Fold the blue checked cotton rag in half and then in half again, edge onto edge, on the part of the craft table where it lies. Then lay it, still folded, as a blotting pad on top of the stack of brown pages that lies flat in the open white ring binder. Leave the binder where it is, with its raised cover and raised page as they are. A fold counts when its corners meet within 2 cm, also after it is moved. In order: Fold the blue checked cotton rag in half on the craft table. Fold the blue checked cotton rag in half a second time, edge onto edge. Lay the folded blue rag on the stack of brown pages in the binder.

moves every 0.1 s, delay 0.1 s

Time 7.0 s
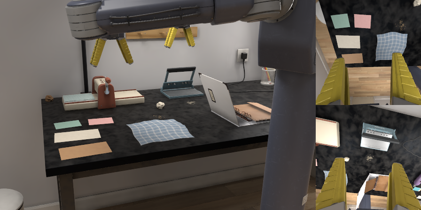C517 R530549677500600500592500540110e614489659 L456551560500600500592500540110e453504474

hold
Re500494500
Re499484499
Re498478498
Re498477498
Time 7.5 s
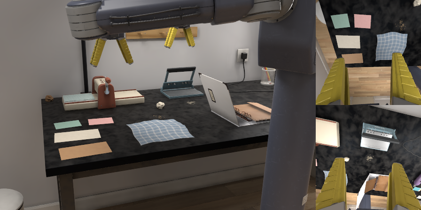C517 R530549677500600500592500540110e614486659 L456551560500600500592500540110e453504474

Re497477497
Re496477496
Re495477495
Re494477494
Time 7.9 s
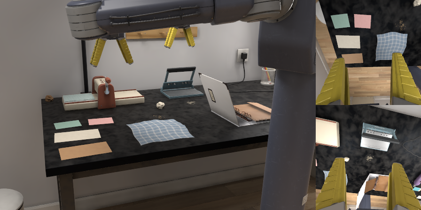C517 R530549677500600500592500540110e612476658 L456551560500600500592500540110e453504474

Re493478493
Re492479492
Re493483493
hold
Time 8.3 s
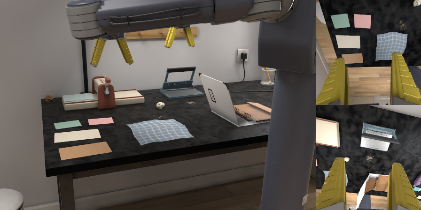C517 R530549677500600500592500540110e610466655 L456551560500600500592500540110e453504474

hold
hold
R493512483500495500488e498512502 L504507498500507500493
R485525465500489501477e493519501 L507514496501514500485
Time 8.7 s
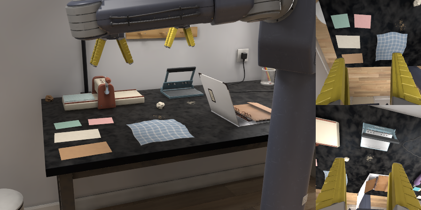C517 R529549677500600500591500541110e609464654 L456551560500600500592500539110e453504474

R482531458500487501500 L508518494501517499500
R482529459500488501465 L508517494501517499478
R482528459500488501500 L509517495500517500500
R482529459500487501465 L509517495500517500483
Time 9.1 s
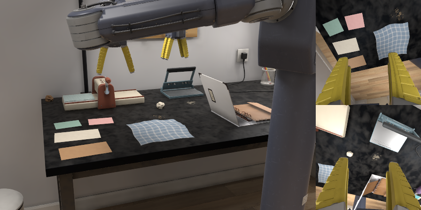C517 R522560661499600500583501555098e604471654 L460557557501600501598499518098e454510472

R482529459500487501500 L509517495501517500500
R483529460500488501478 L508517495501516500491
R483528460500488501500 L509517495501516499500
R483528460500488501482 L509517495501517499491
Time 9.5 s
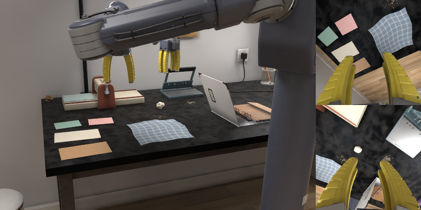C517 R514575641498600500570501572053e594479650 L464566555501600502599499489074e455516469

R483529459500487501500 L509517495501517500500e505517494
R484529458499486501486 L509517495501516500490e506517495
R487526458500485501500 L509517495500516499500e505516495
R490524457500484501494 L509516494500517499490
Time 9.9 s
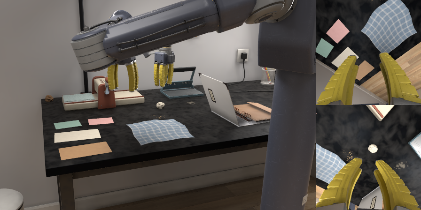C517 R506587623497600499554502584033e584489644 L468573553503600502593498464059e458523466

R495521458500483501500 L509516495501517500500
R499518461500483501500e487511488 L508517495501516500491
R503515464501483501500 L509517495501516500500
R505513465501482501500 L509517495501517500491
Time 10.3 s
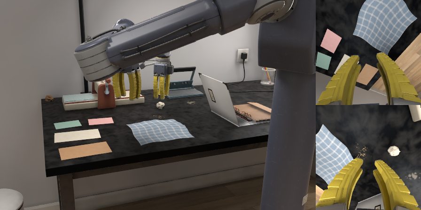C517 R504595607496600499534502594030e577496637 L471579551504600502583498445045e460529464

R508511465500482500500 L509517495501517499500
R510510464500482500500 L509518496501516499493
R512508461500483500500 L509519496501516500500
R514508459501483500500 L510520497501517500495
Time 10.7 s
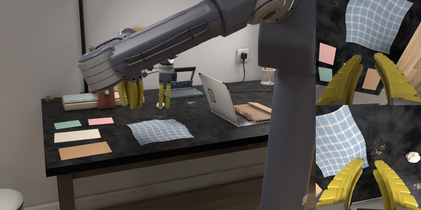C517 R508601589496600499503501600030e573499633 L475588548505600502564498423033e462535462

R516507458501483500500 L509522498501517500500e510519499
R519505456500484500500 L510524500500516500500
R520504458500485500500 L511526502501516501500
R518504461500486500500 L510526503501515501500
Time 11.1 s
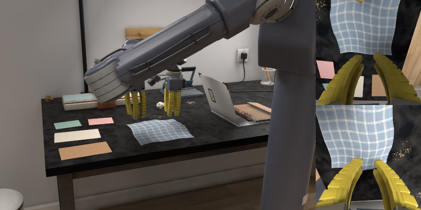C517 R515603570496600499479500598030e568501628 L480598548506600502543499410029e466542461

R511502475500491500500 L506517501501510500500
hold
R500500500
hold
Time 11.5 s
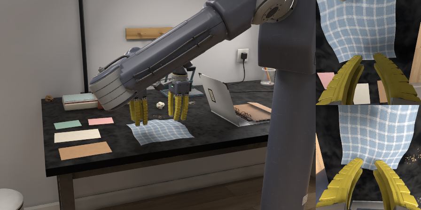C517 R519604562496600499468500595030e565502624 L482604549506600502531500405029e469548461

R501502501 L500502501
R504512504 L502512504
R507523507 L503523507500499500500
R507525507500499500500 L503524505
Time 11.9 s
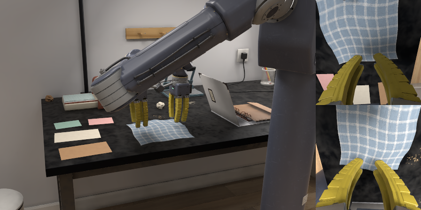C517 R520608563496600499468500595030e566504624 L482607550506600502532500405029e470549462

R504519504 L502519503
R501514501 L500514501
R500512501 L500511500e507509500
L500506500
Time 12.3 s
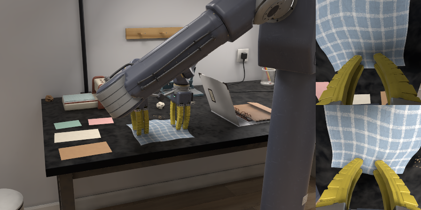C517 R522616564496600498467500595030e568511625 L483615551506600502532500405029e473554464

R501503500500500500497 L501503500
hold
hold
hold
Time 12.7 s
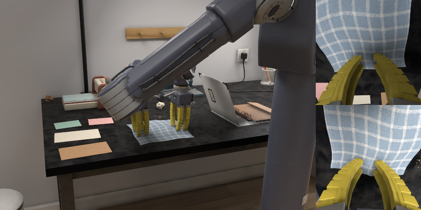C517 R522616564496600498467500595029e568512625 L483616551506600502532501405028e474555463

hold
hold
hold
R500503500500500500490 L500503499500500500490
R500504500500500500490 L500503500500500500490
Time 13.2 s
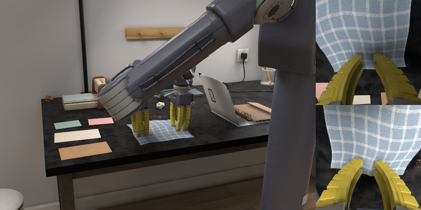C517 R522616564496600498467500595026e568512625 L483616551505600502532501405028e474555463

R500503500500500500490 L500503500500500500490
R500503501500501500490
R500503501500501500492
R500502500500500500493
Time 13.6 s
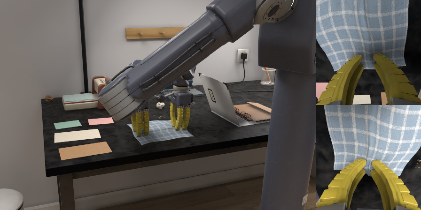C517 R522616564496600499468500595010e567512624 L483616551505600502532501405028e474555464

L501503499500500499490
L500503499500500499490
L500503499499500499490
L500502499499500500490
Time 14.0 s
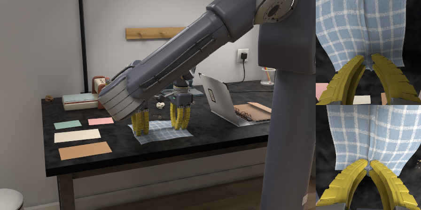C517 R522617564497600499468500595004e567512624 L483616551505600502532501405014e474555463

L500502500500500500493
R500500501 L500501500500500500495
R500495501 L500494500
R500489500500500500539 L500488499500499500540
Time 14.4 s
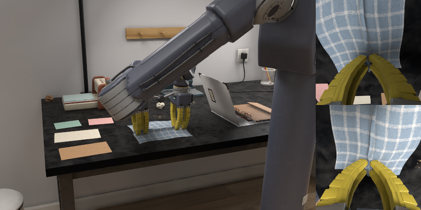C517 R522616564497600499468500595005e567512624 L483616551505600502532500405003e474555464

R500490500 L500490499500500500540
R500495500 L500496500500500499540
R500499500 L500500501500500499540
R500501500
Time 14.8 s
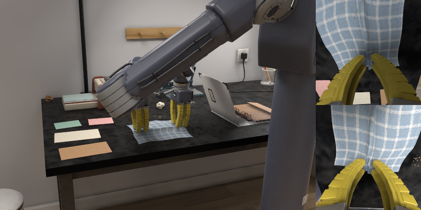C517 R522613565496600499468500595024e567509625 L483613551506600502532500405022e473553464

hold
hold
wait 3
R500503499 L500503500
R500506500 L500507500
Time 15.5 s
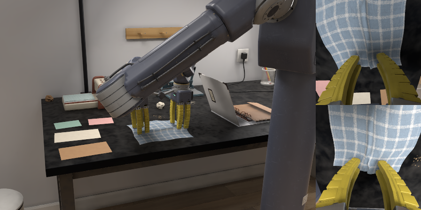C517 R522613564497600499468500595045e567510625 L483613551506600502532500405045e473553464

R500507500 L500508500
R500507500500500500460 L500507500500500500460
R500505500500500500490 L500504500500500500460
R500505500500500500490 L500504499500500500490
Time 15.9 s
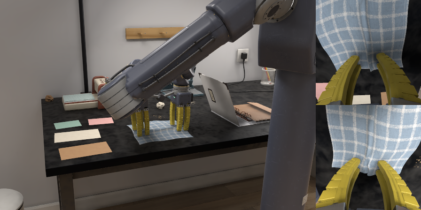C517 R522616564497600498468500595045e567512624 L483616551506600502532500405044e474555464

R500505501500500500490 L500504499500500500490
R501504501500500501490 L500504499500500500490
R501504501500500501490 L500504500500500500490
R500504501500500500490 L500504500500500500490
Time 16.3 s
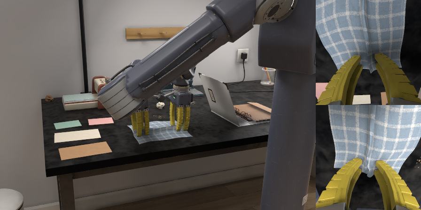C517 R522616564497600499468500595035e567512624 L483616551505600502532500405036e474555464

R500504500500500500490 L500503499500499499490
R500504500500500500490 L500503499500499499490
R501503500500500500490 L500503499500500500490
R501503501500500500490 L500503500500500500490
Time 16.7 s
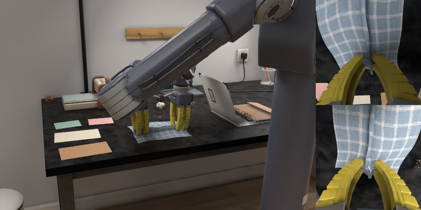C517 R522616564496600498467500595025e567512624 L483616551505600502533500405019e474555464

R500503501500500500490 L500502500500500499493
R500503501500500500490 L500502500500500499494
R500503501500500500490
R500502501500500501494
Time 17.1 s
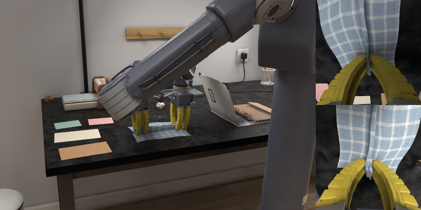C517 R522616564497600498467500595010e567512624 L483617551506600502532500405004e474555464

R500502500500500501494 L500501499
hold
hold
L500501500
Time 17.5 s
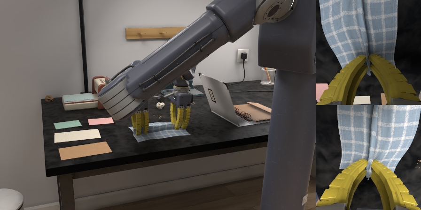C517 R522617564496600498467500595002e568512624 L483617551506600502532500405004e474555463

hold
R500500501 L500500500
R500496501 L500496500
R500491500 L500491500
R500486500 L500486500
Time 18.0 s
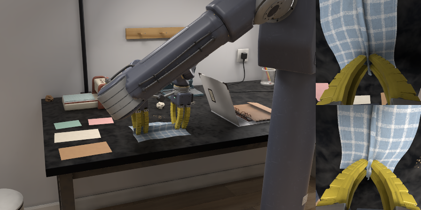C517 R522616564496600498467500595002e568512625 L483615551506600502532500405004e474555463

R500484500 L500484500
R500490500 L500489500
R500496500
hold
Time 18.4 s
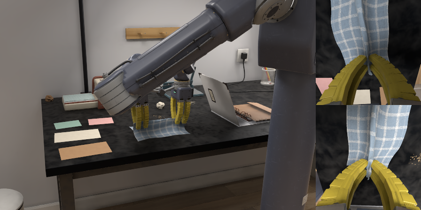C517 R522611564496600498467500595002e567507626 L483610551506600502532500405004e472552464

hold
R502484493497500498500 L502484494496500499500
R503467488494500497500 L505467488493500498500
R504460486493500497500 L505460486492500498500
R504464488492500497500 L505464488492500497500e484473507
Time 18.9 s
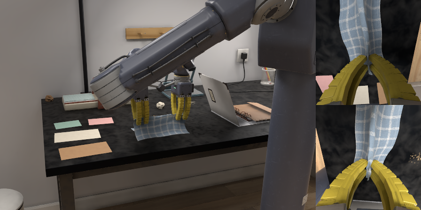C517 R522606562498600495467504594002e568503627 L484606549507600499532497405004e468546464

R501479497490500497500 L502479497490501496500e489482517
R497497506488500496500 L499496507488501495500
R494511517489500496500 L494510517489500496500
R492518523492500497500 L491517523492500497500
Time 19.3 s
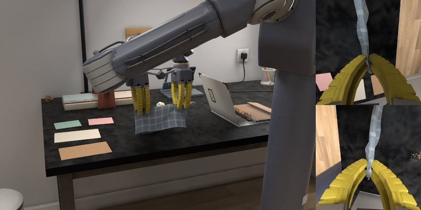C517 R523594560502598480468520593002e572500632 L485594547512598484531481407004e463538472

R491519527494500498500 L491518527494500498500
R490517529496500499500 L491516529496500499500
R490516529497500499500 L490515529497501499500
R490516528497500499500 L490516528497501499500
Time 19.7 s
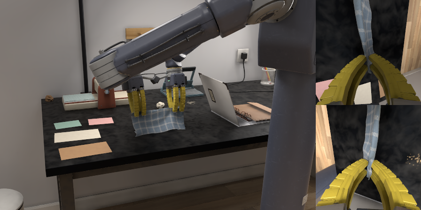C517 R519602571506595470469530590002e579511636 L481602558516595474530470410004e465540488

R490517527 L491517526498500500500e513511531
R492516524498500500500 L492516524499500500500e514512527
R493515519 L493515520
R495514517500500500537 L495514516500500501536
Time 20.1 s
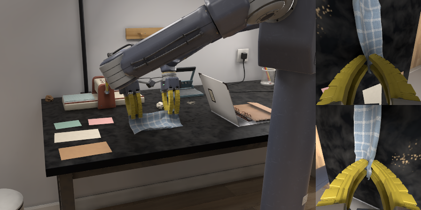C517 R515609583508594466469535589002e582518637 L477608570517594470529466411004e471544502

R496507512 L496507511
R496500508 L497501509
R497497507 L497497508
R497497508 L497497507
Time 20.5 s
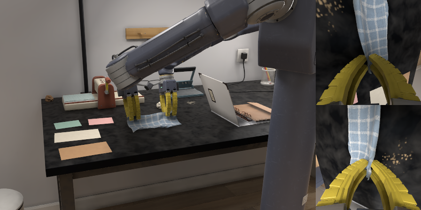C517 R513612588508594466469535588003e582521636 L475612575517594469529465411004e474546508

R497497508 L497497507
R497495508 L497495508500500500514
R497483513501502500500 L498485510500497501500
R495471518502505500500 L500476511501493502500
